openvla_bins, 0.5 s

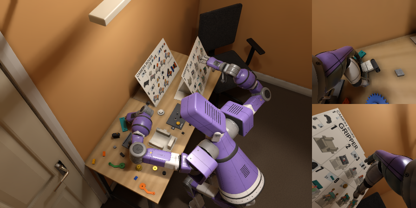R 348 -262 1718, -18 -5 98, -80 -58 -18, 96, tips 15 -12 123, 21 106 124, 4 106 125, -13 107 122. L -155 117 1739, 3 45 89, 99 8 -7, 16, tips 17 -25 106, 17 -67 108, 7 -45 63, -10 -43 56. Base. Camera 1495, -2 -58 -82

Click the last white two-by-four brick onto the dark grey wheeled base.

128 128 128 128 128 128 255 128 128 128 128 128 128 128 128 128 128 128 128 127 128 129 128 128 128 2 128 123 127 129 132 126 128 128 128 128 128 128 128 128 128
